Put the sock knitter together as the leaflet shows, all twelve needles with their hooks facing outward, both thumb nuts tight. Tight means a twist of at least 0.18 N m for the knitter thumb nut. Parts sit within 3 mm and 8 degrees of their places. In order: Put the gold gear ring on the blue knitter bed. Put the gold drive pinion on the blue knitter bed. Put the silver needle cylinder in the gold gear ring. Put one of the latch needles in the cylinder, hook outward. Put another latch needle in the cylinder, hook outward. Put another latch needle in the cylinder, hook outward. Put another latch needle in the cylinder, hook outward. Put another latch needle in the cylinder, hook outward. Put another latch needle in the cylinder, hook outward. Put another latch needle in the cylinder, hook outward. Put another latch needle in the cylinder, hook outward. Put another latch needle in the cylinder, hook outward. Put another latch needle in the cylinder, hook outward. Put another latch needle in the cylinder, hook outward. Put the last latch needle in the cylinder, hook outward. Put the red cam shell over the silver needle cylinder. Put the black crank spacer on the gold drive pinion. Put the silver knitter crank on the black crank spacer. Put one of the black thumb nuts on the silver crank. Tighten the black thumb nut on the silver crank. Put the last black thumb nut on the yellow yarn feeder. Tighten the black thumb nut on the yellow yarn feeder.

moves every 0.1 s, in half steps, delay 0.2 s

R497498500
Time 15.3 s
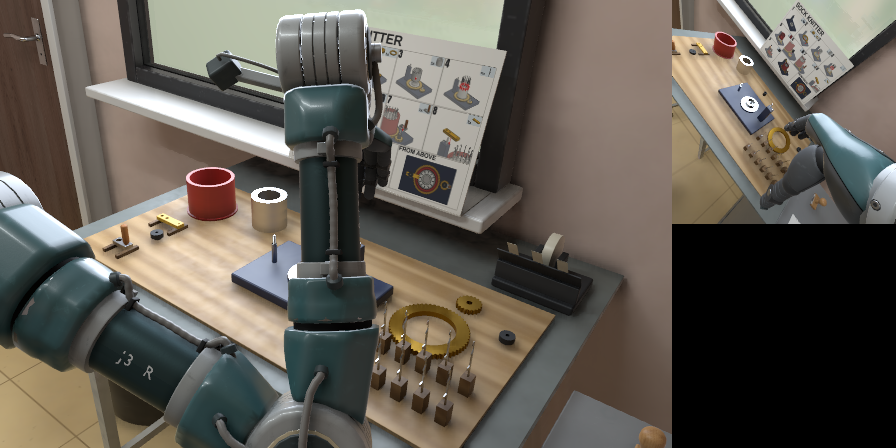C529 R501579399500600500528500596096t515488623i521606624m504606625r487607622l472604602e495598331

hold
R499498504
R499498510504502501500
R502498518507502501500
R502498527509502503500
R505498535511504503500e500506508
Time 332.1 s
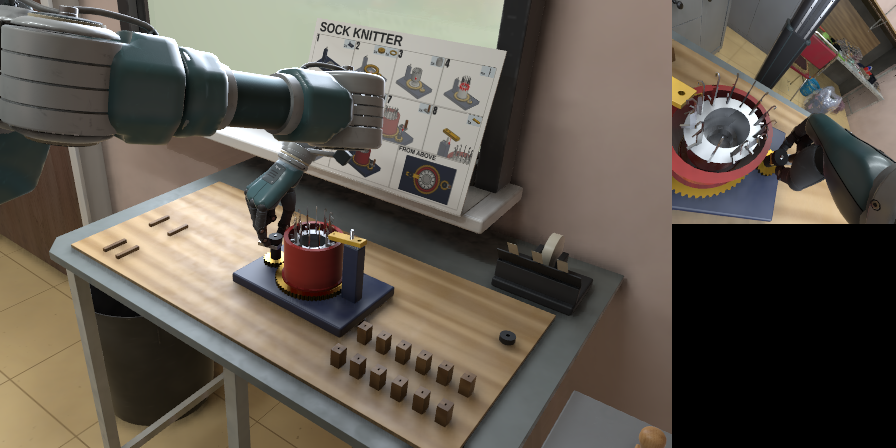C529 R475640487500600501422501437009t509529624i516561624m507546562r490543556l478541551e503561431

R498500499
hold
hold
hold
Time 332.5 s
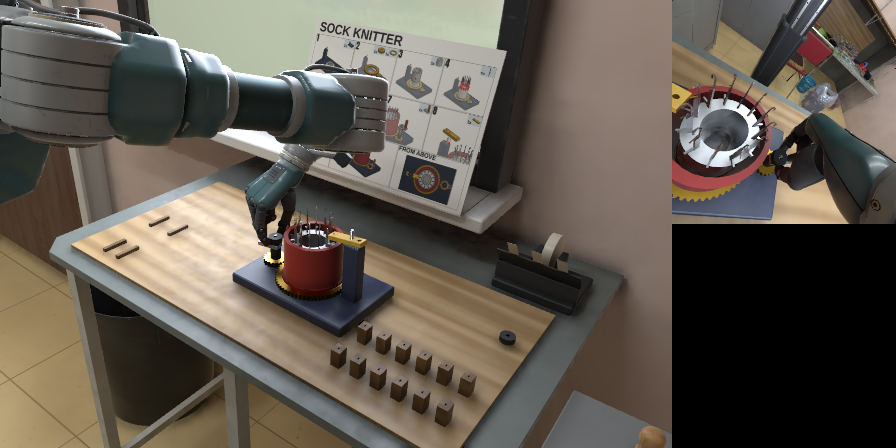C529 R475640487499600502422501437009t511529624i516561624m507546562r490543556l478541551e504561431

R497498498500500500500t506508499i500496499
Rt501501500i500499500
Rt500499500i500501500
Rt500498500i500502500
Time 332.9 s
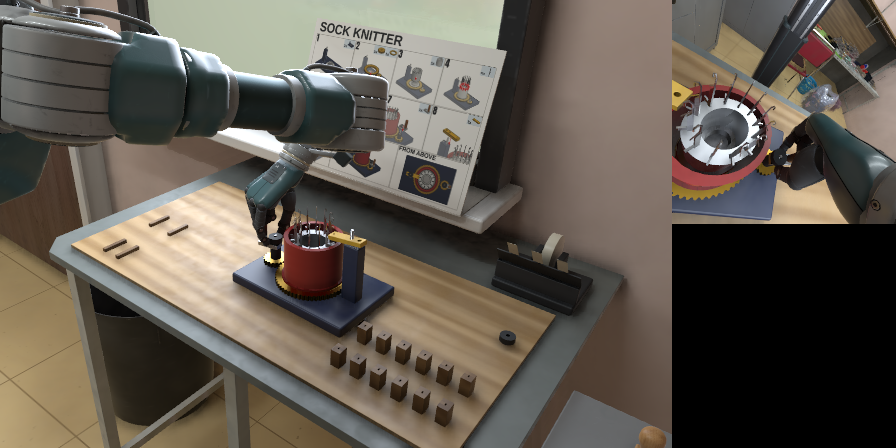C529 R475639487499600503423501437010t510529624i516561625m507545562r490543556l478541551e504561431

Rt501498500i500503500
Rt501498500i500503500
Rt503496500i500505500m500499503r500499502l500499502
Rt505496500r500498506l500499503
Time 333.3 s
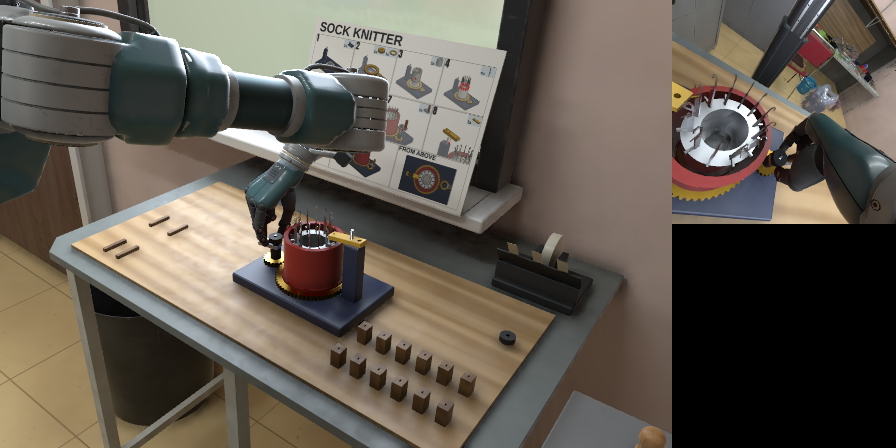C529 R475639487499600502422501437013t509526624i516564625m507545562r490543556l478541551e504561431

Rt505498500i500504501m499500506r500499505l501497504
Rt503500500m499497508r500499503l501499505
Rm499499510r500500502
Rm500500509r500500502l500500503
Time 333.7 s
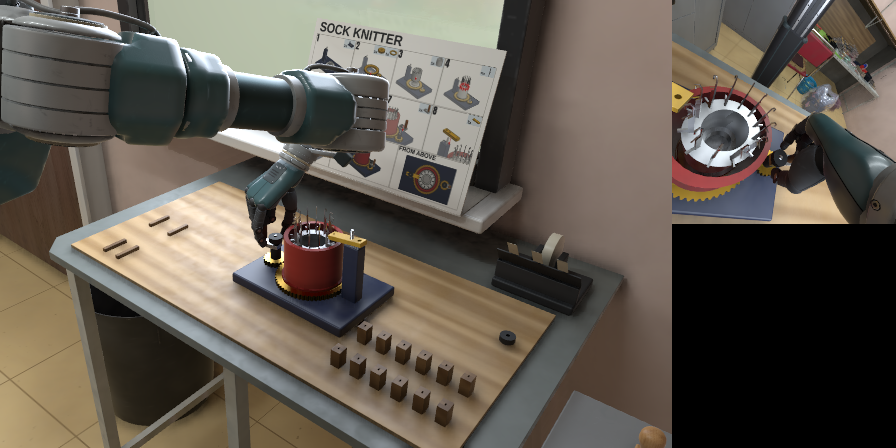C529 R475639487499600502422501437019t514522624i516569625m506544566r490541561l478539555e504561431

Rm500502509r500500502
Ri499500500r500500502l500500502
Rm500502506r500500502
Rr500500502
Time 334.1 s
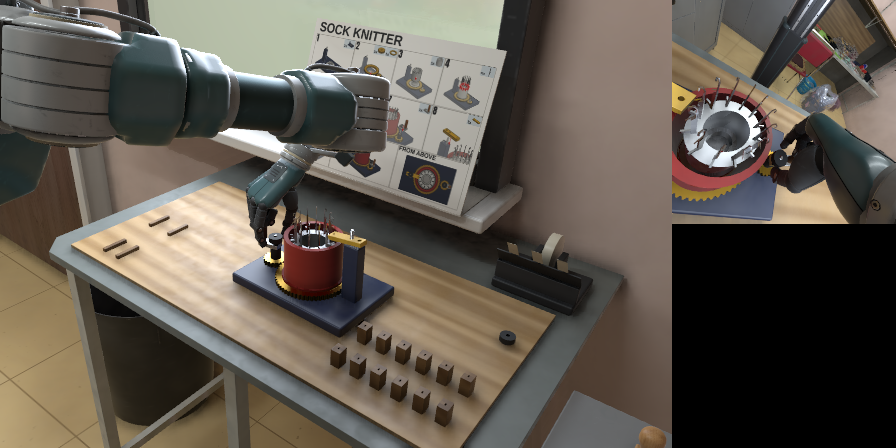C529 R475639487499600502422501437018t515523624i516570626m506543575r490541563l478539558e504561430

hold
R496498500r500499501
Rr500499501
Rm499501501
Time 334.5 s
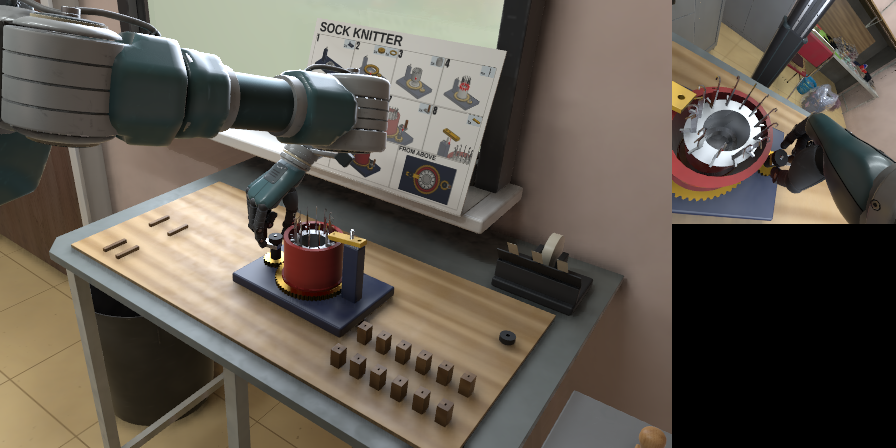C529 R475639487499600502422501437019t515523624i515570626m506544578r490541565l478539559e504561430

Rm499501500
Rm500501499
R493500500500496500500
R494500501501476498500m500500498
R493498503499452497500m500500498
R497500498500506500500m500500497
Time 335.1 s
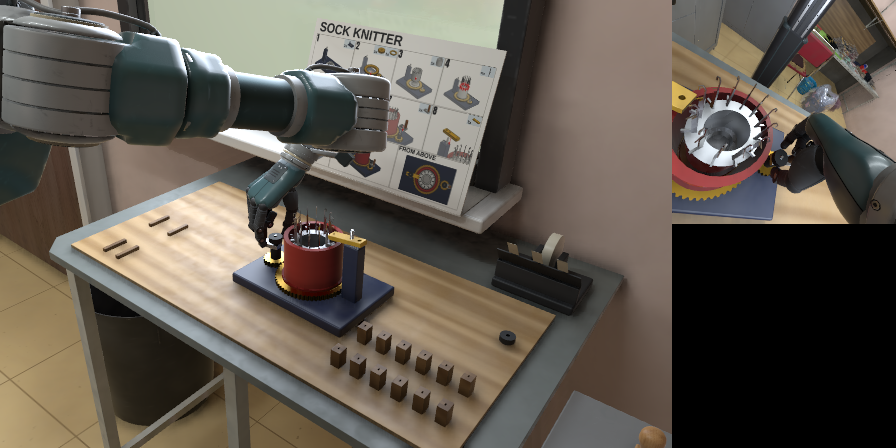C529 R475639487499600502423500437019t515523624i515570626m506544578r490540566l478539559e504561431

R497500498
Rm500500499
Rm500499499
hold
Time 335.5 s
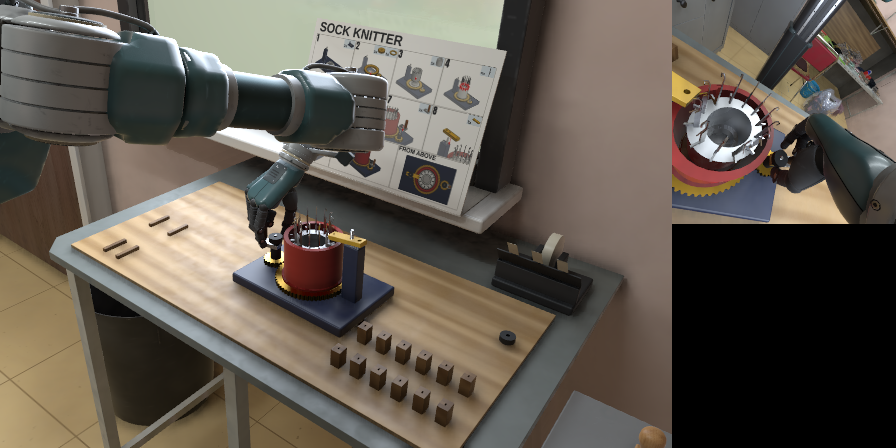C529 R476639486498600503424501435019t515523624i515570626m506545575r490540566l478539559e504561430

Rm500499500
R497498501500514500500r500501501
R497498501500530500500
R497500501500540500500
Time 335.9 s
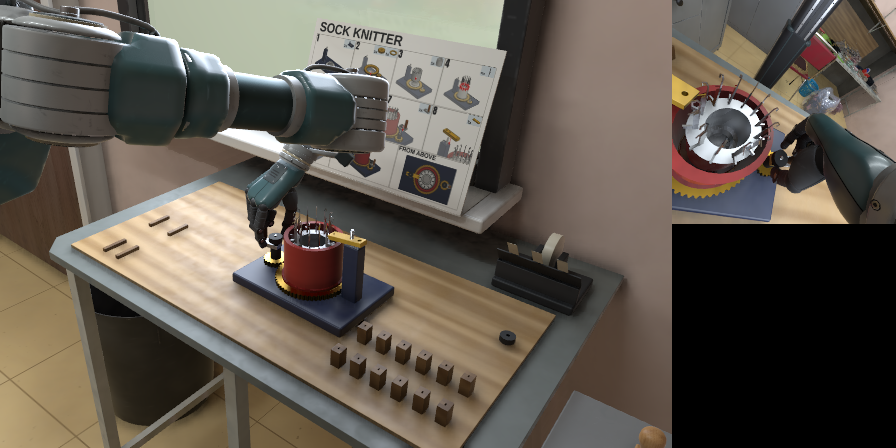C529 R475639486498600503424501434019t515523624i515570626m506544574r490540566l478539559e504561431

R497500501500542500500
R499500502500544500500r500500499
R498500503500542500500m500499501
R498500503500528500500t501501500r500499499
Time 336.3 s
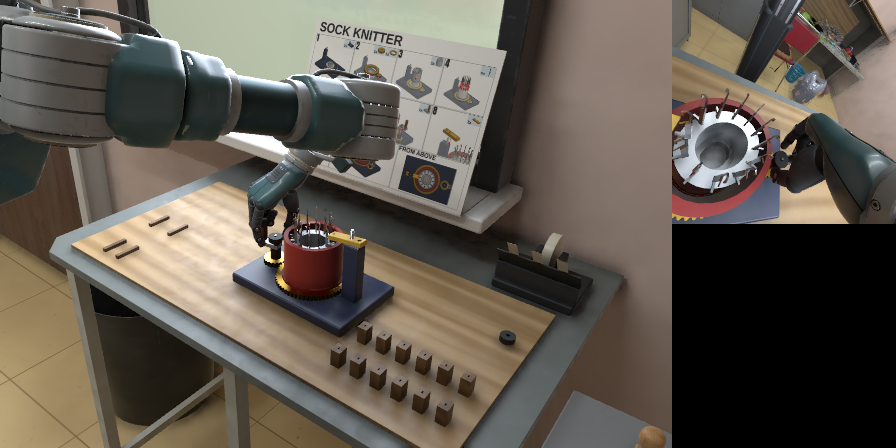C529 R475639486499600503411500454019t515523624i515570626m506544574r490541567l478539560e507562426

hold
R498502506498504499500
hold
Ri500496500
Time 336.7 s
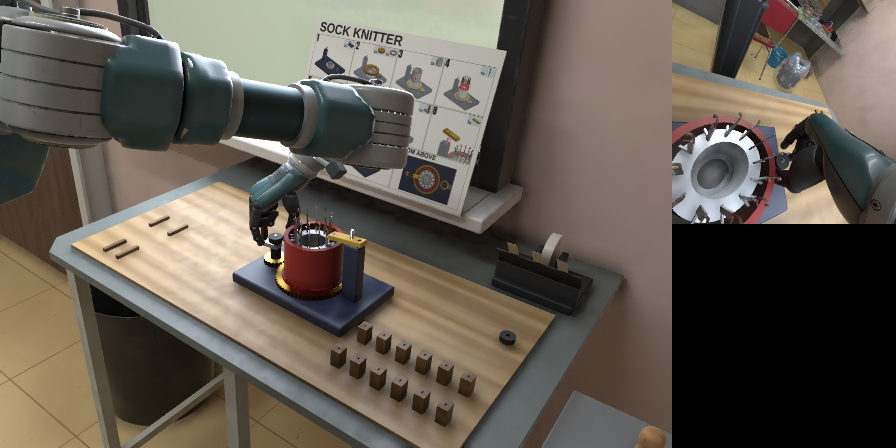C529 R475639486499600504404500471019t515523624i515570626m506544574r490540566l478539560e510562421

R498500503i500493500
R498500499500502500500
Ri501493500
Ri501493500
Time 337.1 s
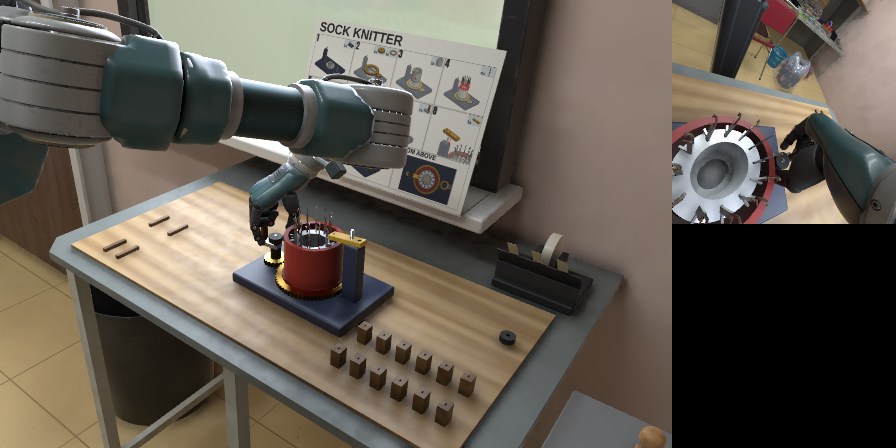C529 R475639486499600504404500472017t515523624i515567626m506543574r490540566l478539560e510562421

R498500499500500500500i501493500
Ri501493500
Rt500505499i500495498m500500499
R498502499501502498500t500510498i501490496m500500498r500501498l501500498
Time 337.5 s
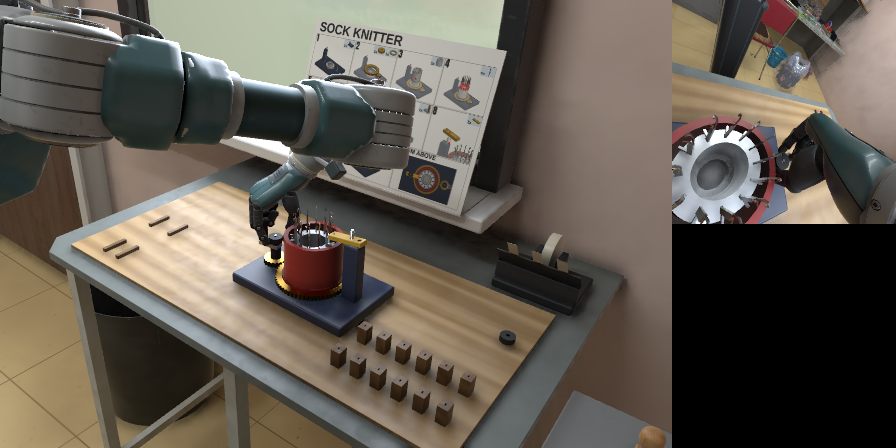C529 R475639486499600504404500471014t515523625i516560626m506543574r490540566l478539560e510562420

Rt501515497i502486494m500500497r500500497
Rm500500497l501501497
Rt501514497m500500497r500500497
Rm500500497r500500497l501500498
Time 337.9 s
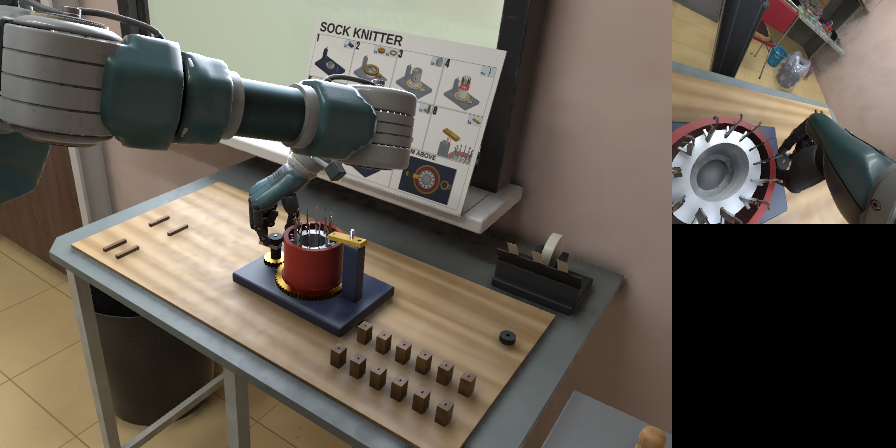C529 R475639485499600505404501472011t515524624i516558626m506543573r490540564l479539558e511562420

R498502499m500500497l500500498
Rm500500497r500500497l500500498
hold
Rm500500497r500501497l500501498
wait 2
Rm500501497r500501498l500501498
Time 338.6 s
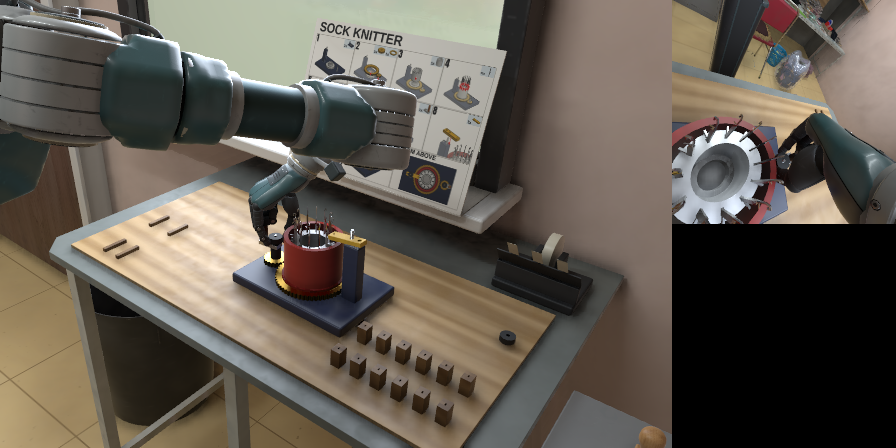C529 R475639485499600505404501472011t515525624i516558626m506544566r490541559l479541553e511562420

hold
hold
R499504497r499501499
hold
R499502497
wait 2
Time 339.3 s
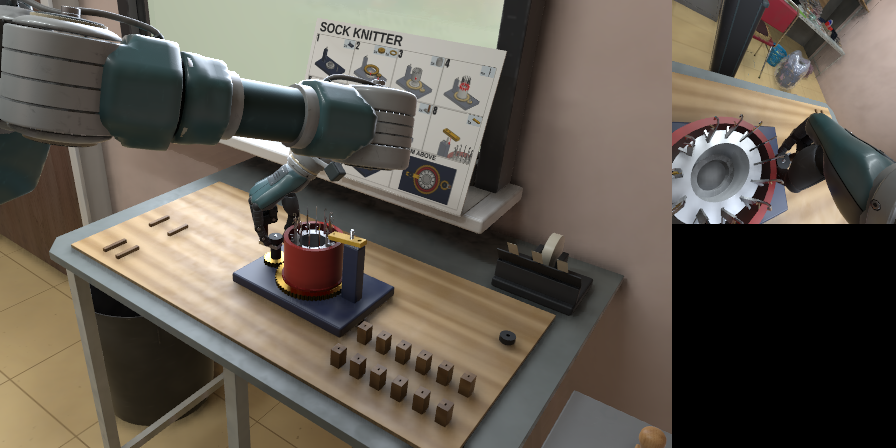C529 R475639485499600505404501472011t515525624i516558626m506545563r490542556l478542551e511562420

R497502498
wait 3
R497504498500504500500
R497504498500512500500
R497502498500518500500
R497502498500522500500
R497502498499522502500
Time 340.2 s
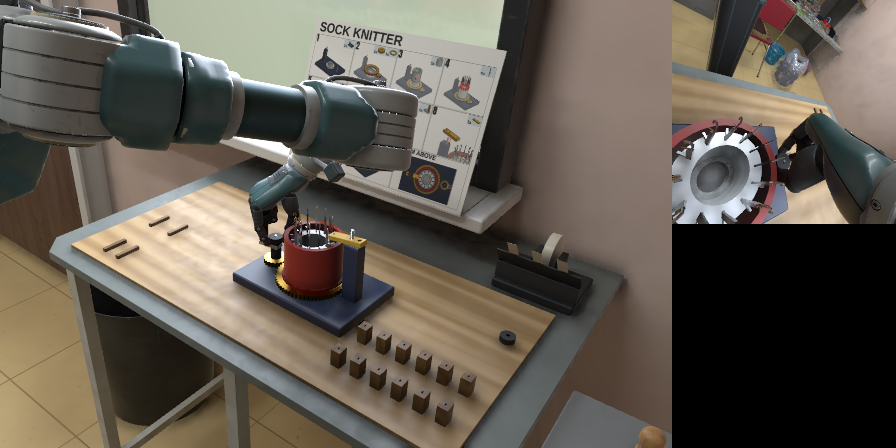C529 R475639485500600505403501475012t515524624i516557625m506545563r490542556l478542551e511562419

R497502498497522501500
R496504500498524499500
R496502500500524500500t505515497r500501499
R496502500500524500500
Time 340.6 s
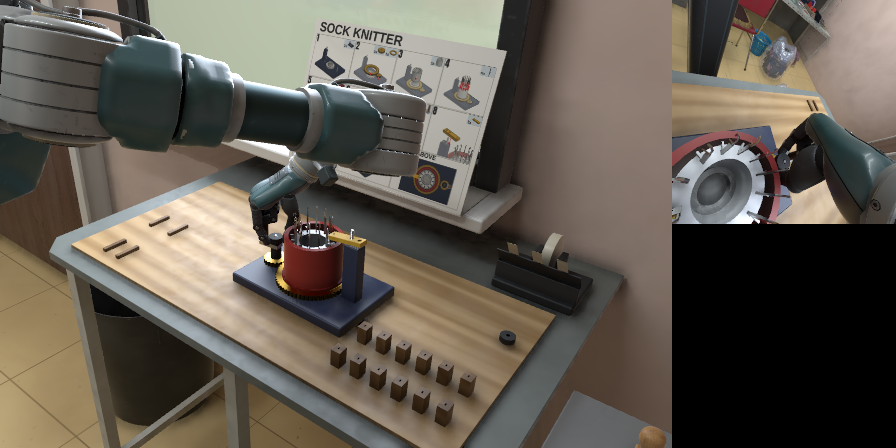C529 R475639485500600505401500490012t513524624i516557625m506545563r490542556l478542551e513562415

R497500501500492500500
hold
Rt507516496i502490496
Rt505515497
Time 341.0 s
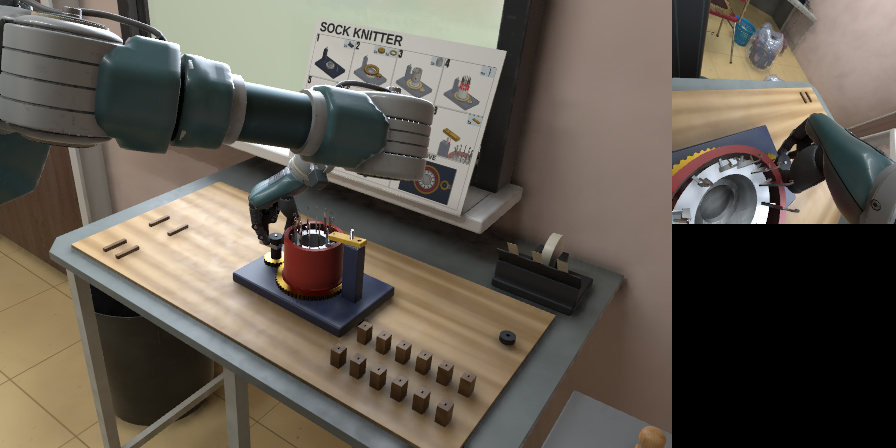C529 R475639485501600505400500502011t512524624i516555625m506545563r490543556l478542551e514562413

hold
R497498498500500500500t502508498i500494498
Rt500501500i500499500
Rt500499500i500501500
Rt500498500i500501500
Rt500498500i499502500
Rt500498500i499503500
